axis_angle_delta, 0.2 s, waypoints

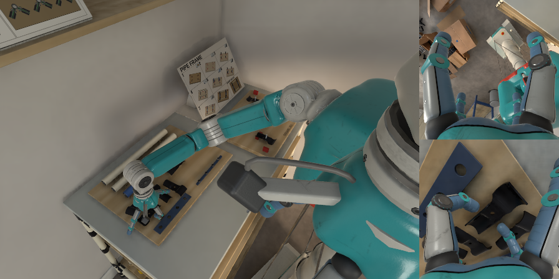R 422 -505 817, 0 0 -100, 29 -96 0, 41, tips 0 -27 111, 96 0 108, 0 27 111, -96 0 108. L 418 -16 1393, 0 0 -100, 0 -100 0, 126, tips 0 73 123, 73 0 123, 0 -73 123, -73 0 123. Base. Camera 547 -26 1616, -45 -55 -70, -78 63 0

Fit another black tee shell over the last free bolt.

right position: 0.1 0.0 0.0; rotation: 0.21 -0.05 0.98 0.8; gripper: 3.0; thumb: 0.0 0.6 0.0; index: 0.0 0.0 0.0; middle: 0.0 -0.5 0.0; ring: 0.1 0.0 0.1
left position: 0.0 0.0 0.0; rotation: -0.49 -0.87 -0.06 0.2
base: 0.0 0.0 0.0
